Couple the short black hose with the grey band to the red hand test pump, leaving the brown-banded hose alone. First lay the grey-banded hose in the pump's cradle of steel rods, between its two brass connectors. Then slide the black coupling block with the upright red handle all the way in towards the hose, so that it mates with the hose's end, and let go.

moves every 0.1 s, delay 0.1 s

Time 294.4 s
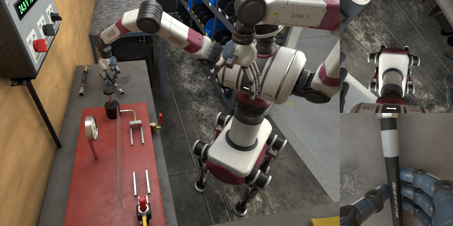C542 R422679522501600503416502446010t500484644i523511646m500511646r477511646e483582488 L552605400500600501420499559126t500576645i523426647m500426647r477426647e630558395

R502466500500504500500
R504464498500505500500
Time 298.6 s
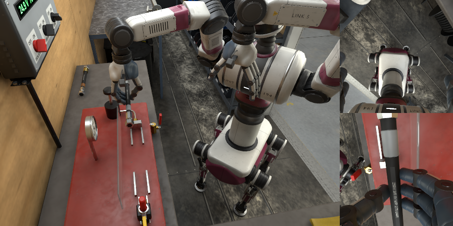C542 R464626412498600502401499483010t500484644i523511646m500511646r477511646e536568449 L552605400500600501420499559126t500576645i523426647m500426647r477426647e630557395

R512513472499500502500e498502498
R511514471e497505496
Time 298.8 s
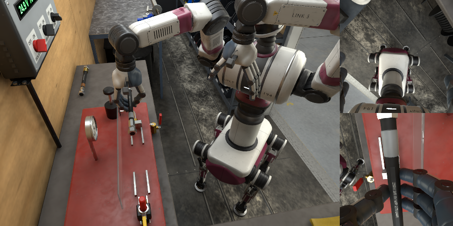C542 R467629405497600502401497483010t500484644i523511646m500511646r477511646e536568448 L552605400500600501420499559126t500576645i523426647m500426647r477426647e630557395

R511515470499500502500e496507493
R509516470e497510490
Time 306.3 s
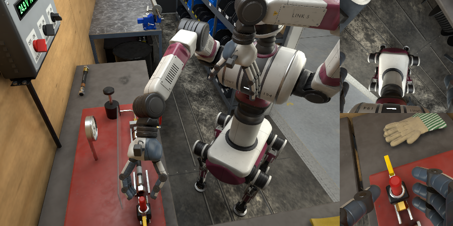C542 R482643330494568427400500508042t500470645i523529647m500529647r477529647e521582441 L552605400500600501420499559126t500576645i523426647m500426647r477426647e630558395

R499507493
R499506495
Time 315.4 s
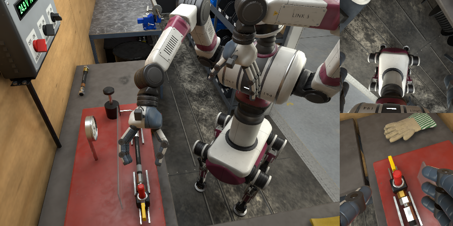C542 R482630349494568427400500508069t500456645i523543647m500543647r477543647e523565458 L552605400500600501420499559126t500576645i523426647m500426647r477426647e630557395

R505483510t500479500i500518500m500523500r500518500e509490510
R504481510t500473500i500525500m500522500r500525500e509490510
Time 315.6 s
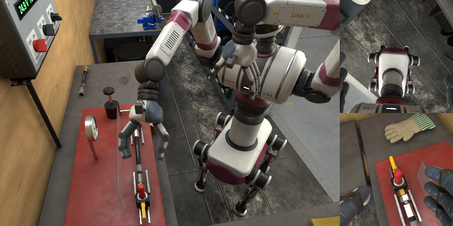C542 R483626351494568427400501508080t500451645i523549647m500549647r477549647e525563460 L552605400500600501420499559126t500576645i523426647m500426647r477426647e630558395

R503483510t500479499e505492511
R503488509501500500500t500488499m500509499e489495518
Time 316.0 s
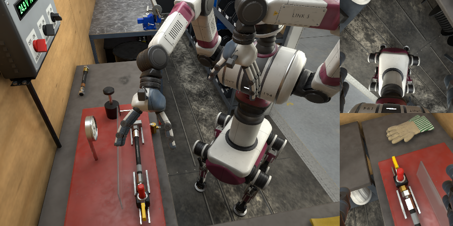C542 R485620355494568427400500508126t500426646i523573647m500571647r477573647e525560465 L552605400500600501420499559126t500576645i523426647m500426647r477426647e630558395

R502490504m500501500e480501516
R501493502e489501509
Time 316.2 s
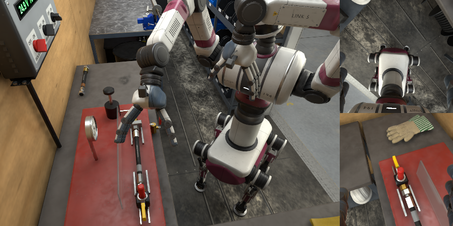C542 R485618357494568427400500508126t500424645i523574647m500574647r477574647e519560470 L551605400500600501420499559126t500576645i523426647m500426647r477426647e630557395

R500498500500500500500t500501500e495501504
hold
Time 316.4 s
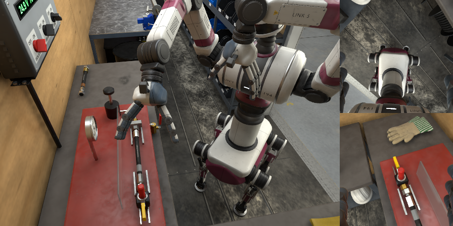C542 R486616357494568427400500508126t500424645i523574647m500574647r477574647e517560472 L552605400500600501420499559126t500576645i523426647m500426647r477426647e630557395

R500500501
hold
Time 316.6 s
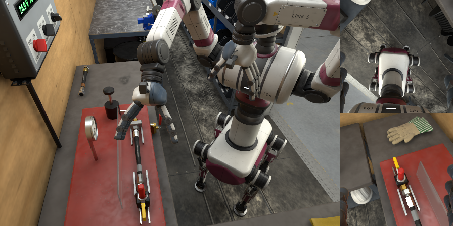C542 R486616357494568427400500508126t500425645i523574647m500574647r477574647e516560473 L552605400500600501420499559126t500576645i523426647m500426647r477426647e630558395

hold
hold
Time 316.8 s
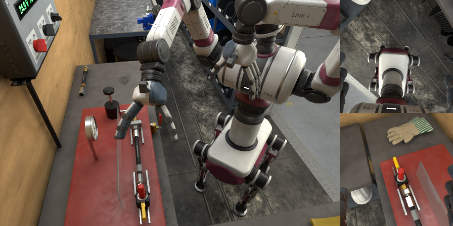C542 R486616357494568427400500508126t500425645i523574647m500574647r477574647e516560473 L552605400500600501420499559126t500576645i523426647m500426647r477426647e630557395

hold
hold
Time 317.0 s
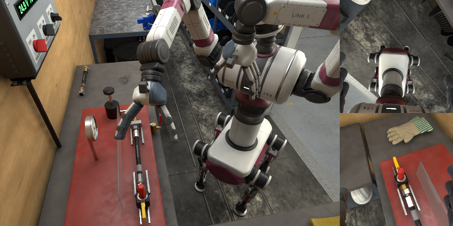C542 R486616357494568427400500508126t500425645i523574647m500574647r477574647e516560473 L552605400500600501420499559126t500576645i523426647m500426647r477426647e630557395

hold
hold
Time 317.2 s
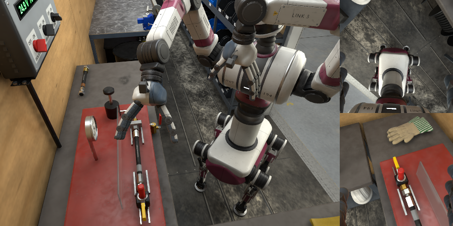C542 R486616357494568427400500508126t500425645i523574647m500574647r477574647e516560473 L552605400500600501420499559126t500576645i523426647m500426647r477426647e630557395

hold
hold
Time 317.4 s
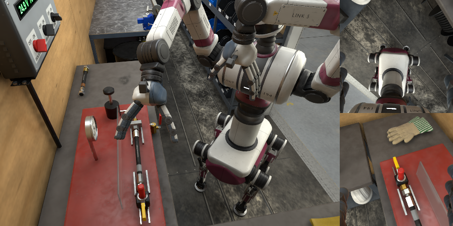C542 R486616357494568427400500508126t500425645i523574647m500574647r477574647e516560473 L552605400500600501420499559126t500576645i523426647m500426647r477426647e630557395

hold
hold
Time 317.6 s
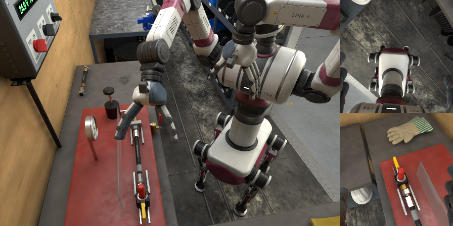C542 R486616357494568427400500508126t500425645i523574647m500574647r477574647e516560473 L552605400500600501420499559126t500576645i523426647m500426647r477426647e630557395

done
